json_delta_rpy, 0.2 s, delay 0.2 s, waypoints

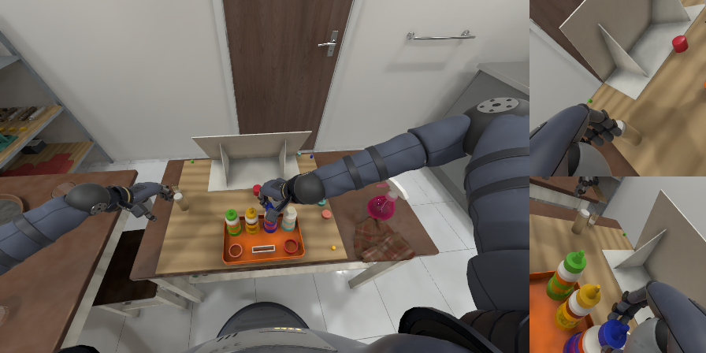R 444 -54 160, 0 0 -100, 79 61 0, 27, tips 15 24 124, 25 66 126, 6 67 125, -10 43 56, -22 42 50. L 479 302 151, -1 0 -100, -92 38 1, 60, tips 15 -9 124, 21 -84 125, 4 -85 125, -12 -85 121, -28 -87 109. Base. Camera 126 -7 702, 63 -6 -77, -9 -100 0

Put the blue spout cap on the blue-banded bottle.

{"right": {"position": {"x": 0.1, "y": -0.1, "z": -11.1}, "grip": 0.13, "thumb": {"thumb_x": 1.8, "thumb_y": 20.7, "thumb_z": -5.6}, "index": {"index_x": -2.1, "index_y": -11.8, "index_z": -3.3}, "middle": {"middle_x": -0.3, "middle_y": -10.7, "middle_z": -3.9}, "ring": {"ring_x": -0.1, "ring_y": 0.2, "ring_z": -0.1}, "little": {"little_x": 0.3, "little_y": 0.0, "little_z": -0.1}}, "left": {"position": {"x": 0.1, "y": 0.7, "z": 0.2}, "rotation": {"roll": -0.3, "pitch": -0.1, "yaw": 0.2}, "thumb": {"thumb_x": 0.0, "thumb_y": 0.5, "thumb_z": 0.1}, "index": {"index_x": 0.0, "index_y": 0.6, "index_z": 0.0}, "middle": {"middle_x": 0.1, "middle_y": 0.1, "middle_z": 0.0}, "ring": {"ring_x": 0.0, "ring_y": 0.2, "ring_z": 0.0}, "little": {"little_x": -0.1, "little_y": -0.1, "little_z": -0.2}}, "base": {"forward": 0.1, "left": 0.0, "turn_left": 0.0}}
